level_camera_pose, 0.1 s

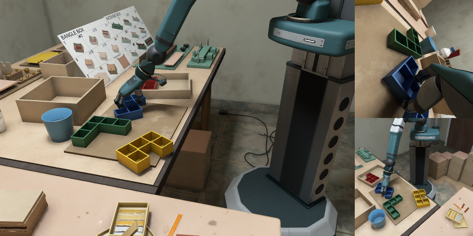R -202 521 1031, -11 95 28, -90 3 -44, 42, tips 15 18 124, 21 75 125, 4 76 125. Base. Camera 555, -1 49 87, 100 3 0
R450630508489595528410503456042t500500500i500500500m500500500 B500500500

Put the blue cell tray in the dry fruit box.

R450629508489595528410503456027t504541485i499472492m500484496
